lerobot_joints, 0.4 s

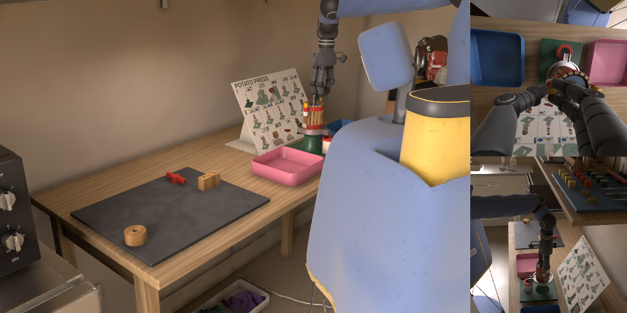R joints 151 29 -132 104 -72 51 39, 682 -197 224, -5 4 -100, -42 91 6, 0, tips 0 -12 177, 15 13 178, -15 9 178. Torso joints 396. Base. Camera -750 775 645, 85 -36 -37, -39 -92 0
{"j1.pos": 150.8, "j2.pos": 29.2, "j3.pos": -131.6, "j4.pos": 104.4, "j5.pos": -71.8, "j6.pos": 50.7, "j7.pos": 39.2, "grip.pos": 0, "thumb_x.pos": 0.0, "thumb_y.pos": -11.8, "thumb_z.pos": 176.6, "index_x.pos": 15.2, "index_y.pos": 13.0, "index_z.pos": 178.0, "middle_x.pos": -15.2, "middle_y.pos": 9.1, "middle_z.pos": 178.0, "t1.pos": 395.9, "forward.pos": 0.0, "left.pos": 0.0, "turn_left.pos": 0.0}

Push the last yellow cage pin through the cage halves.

{"j1.pos": 150.8, "j2.pos": 29.2, "j3.pos": -131.6, "j4.pos": 104.4, "j5.pos": -71.8, "j6.pos": 50.7, "j7.pos": 39.2, "grip.pos": 8, "thumb_x.pos": 0.0, "thumb_y.pos": -17.5, "thumb_z.pos": 176.6, "index_x.pos": 15.2, "index_y.pos": 16.2, "index_z.pos": 177.9, "middle_x.pos": -15.2, "middle_y.pos": 17.1, "middle_z.pos": 177.9, "t1.pos": 395.9, "forward.pos": -0.2, "left.pos": -0.1, "turn_left.pos": 0.0}
